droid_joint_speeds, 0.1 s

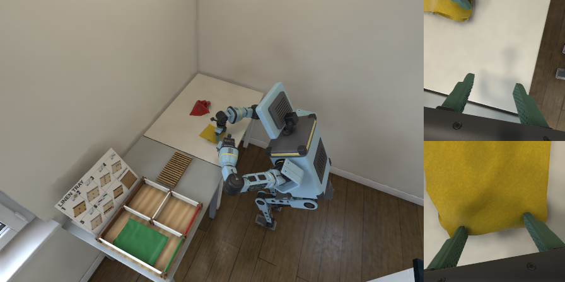R joints 116 5 -72 63 75 -101 56, 610 -16 822, 0 0 -100, 1 -100 0, 86. L joints 147 50 -106 119 -84 65 -23, 505 165 880, 24 -26 -94, -97 0 -24, 60. Torso joints 282. Base. Camera 174 1105 2191, 26 -59 -77, -89 -45 4

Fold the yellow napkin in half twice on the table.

[0.02, -0.05, 0.00, -0.14, -0.01, 0.02, -0.09, 0.22, 0.00, 0.00, 0.00, 0.00, 0.00, 0.00, 0.00, 0.45, 0.000, 0.000, 0.000, 0.00]
